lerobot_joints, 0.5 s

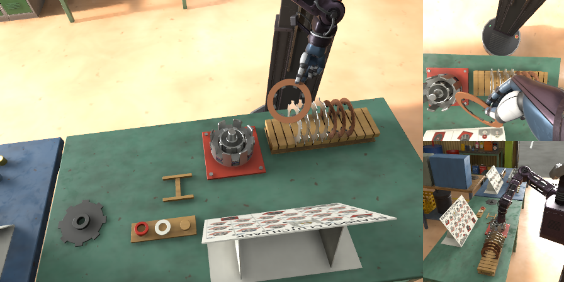R joints 114 15 -122 116 84 -66 -56, 460 -38 268, 76 -33 -56, -51 24 -83, 0, tips 13 33 104, 20 44 105, 5 44 105, -9 36 47, -18 35 43. Torso joints 802. Base. Camera 1153 -117 912, -56 -17 -81, -20 98 -6
{"j1.pos": 114.1, "j2.pos": 14.6, "j3.pos": -122.3, "j4.pos": 115.5, "j5.pos": 83.5, "j6.pos": -66.3, "j7.pos": -56.0, "grip.pos": 0, "thumb_x.pos": 12.5, "thumb_y.pos": 33.0, "thumb_z.pos": 104.0, "index_x.pos": 20.2, "index_y.pos": 43.8, "index_z.pos": 105.3, "middle_x.pos": 4.8, "middle_y.pos": 43.9, "middle_z.pos": 104.8, "ring_x.pos": -8.6, "ring_y.pos": 35.6, "ring_z.pos": 47.1, "little_x.pos": -18.4, "little_y.pos": 35.2, "little_z.pos": 43.0, "t1.pos": 801.9, "forward.pos": 0.0, "left.pos": 0.0, "turn_left.pos": 0.0}

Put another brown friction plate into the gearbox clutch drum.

{"j1.pos": 109.6, "j2.pos": 26.9, "j3.pos": -136.4, "j4.pos": 129.4, "j5.pos": 42.7, "j6.pos": -66.0, "j7.pos": -53.1, "grip.pos": 0, "thumb_x.pos": 14.6, "thumb_y.pos": 50.8, "thumb_z.pos": 96.2, "index_x.pos": 17.7, "index_y.pos": 34.7, "index_z.pos": 101.5, "middle_x.pos": 4.7, "middle_y.pos": 35.5, "middle_z.pos": 100.7, "ring_x.pos": -8.7, "ring_y.pos": 35.8, "ring_z.pos": 46.8, "little_x.pos": -17.9, "little_y.pos": 34.4, "little_z.pos": 43.6, "t1.pos": 802.6, "forward.pos": 0.1, "left.pos": -0.1, "turn_left.pos": 0.0}
